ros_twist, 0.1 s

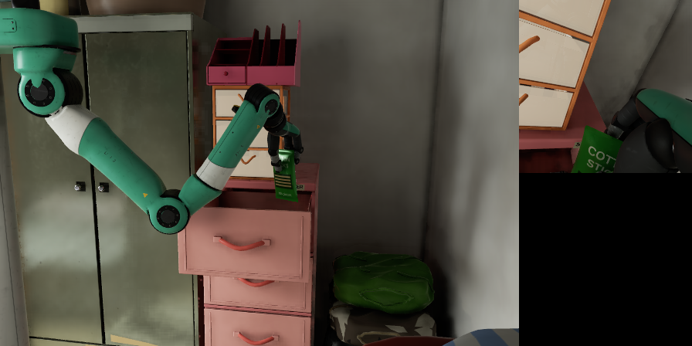R 625 288 1206, -5 31 -95, 52 82 24, 22, tips 21 36 152, 29 79 154, 6 79 154. Camera 761 -959 1404, -16 97 -18, 99 16 0

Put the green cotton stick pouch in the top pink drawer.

twist: {linear: {x: -0.049, y: -0.098, z: -0.198}, angular: {x: 0.04, y: -0.08, z: 0.27}}
gripper: {position: 0.006}
thumb: {thumb_x: 0.000, thumb_y: 0.000, thumb_z: 0.000}
index: {index_x: 0.000, index_y: 0.000, index_z: 0.000}
middle: {middle_x: 0.000, middle_y: 0.000, middle_z: 0.000}
